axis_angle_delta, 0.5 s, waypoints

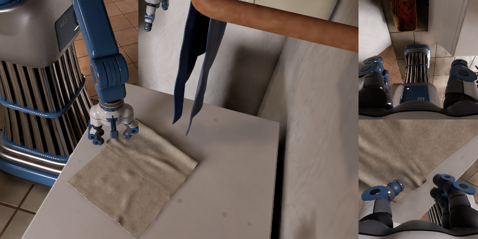R 536 -459 903, 0 0 -100, -92 -39 0, 48, tips 0 -36 116, 15 35 117, -15 34 118. L 515 -41 1023, 0 0 -100, 0 -100 0, 115, tips 0 72 116, 15 -71 117, -15 -71 117. Camera 787 -1014 1636, -10 67 -74, 96 25 10

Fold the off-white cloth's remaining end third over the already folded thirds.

right position: -1.2 -3.4 1.5; rotation: 0.00 0.00 1.00 50.8; gripper: 4.7; thumb: 0.0 0.0 0.0; index: 0.0 -0.1 0.0; middle: 0.0 0.0 0.0
left position: 0.0 0.0 0.0
